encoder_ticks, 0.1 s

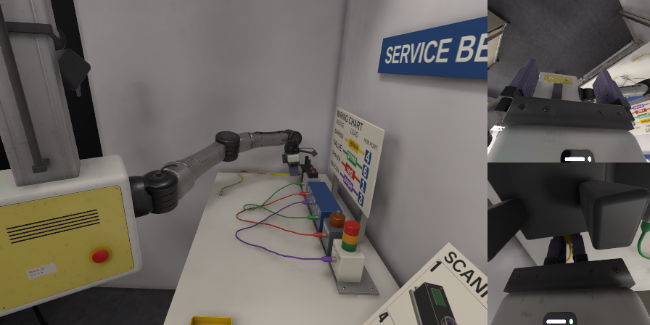R joints 101 51 92 44 -106 -81 26, 238 -890 918, -6 -10 -99, -86 51 0, 14. L joints 148 3 -114 60 148 -106 53, 449 -8 1310, 0 0 -100, 0 -100 0, 94. Torso joints 199. Base. Camera -691 -114 1401, 83 -45 -34, -48 -88 0
3202,2634,3093,2545,844,1123,2348,14,3731,2080,754,2729,3737,844,2648,94,199,0,0,2048

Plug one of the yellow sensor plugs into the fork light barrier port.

3203,2660,3087,2503,844,1121,2362,0,3731,2078,755,2728,3738,845,2650,94,199,0,0,2048
